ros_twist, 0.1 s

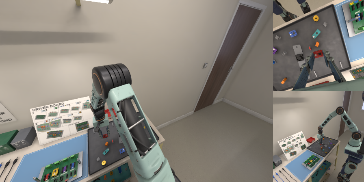R 495 123 101, 0 0 -100, 12 99 0, 34. Base. Camera 1 96 742, 78 -38 -51, -44 -90 0

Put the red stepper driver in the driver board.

twist: {linear: {x: -0.033, y: 0.175, z: 0.008}, angular: {x: -0.03, y: 0.01, z: -0.70}}
gripper: {position: 0.000}
cmd_vel: {linear: {x: 0.000, y: 0.000}, angular: {z: 0.00}}
